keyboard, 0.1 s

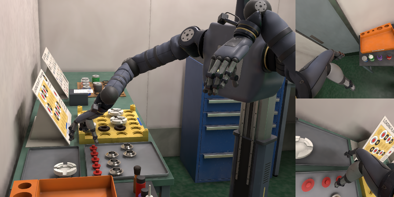R -241 612 1466, 0 100 0, -96 0 28, 96, tips 15 -9 124, 24 102 125, 6 102 126, -10 40 66, -22 39 60. L 208 252 1000, 0 100 0, 76 0 65, 96, tips 15 12 123, 21 -106 124, 4 -106 125, -13 -107 122, -28 -104 102. Base. Camera 1524, 1 28 96, 100 -3 0

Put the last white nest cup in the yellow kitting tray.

R> a5 f1 s24 e2
